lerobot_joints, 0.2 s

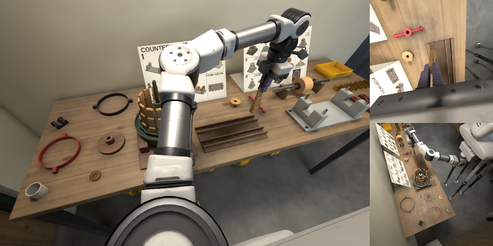R joints 11 107 90 71 74 95 6, 651 -449 1037, 1 0 -100, -100 -3 -1, 7. Torso joints 629. Base. Camera 245 -21 1416, 63 -17 -76, -26 -96 0
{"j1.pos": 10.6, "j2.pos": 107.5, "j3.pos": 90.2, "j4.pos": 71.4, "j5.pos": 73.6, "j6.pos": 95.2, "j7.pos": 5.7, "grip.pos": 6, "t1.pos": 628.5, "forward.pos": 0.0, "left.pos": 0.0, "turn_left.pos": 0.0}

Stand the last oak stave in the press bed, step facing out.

{"j1.pos": 1.3, "j2.pos": 109.8, "j3.pos": 87.9, "j4.pos": 80.6, "j5.pos": 70.8, "j6.pos": 95.3, "j7.pos": -4.0, "grip.pos": 0, "t1.pos": 628.5, "forward.pos": 0.1, "left.pos": 0.1, "turn_left.pos": 0.0}
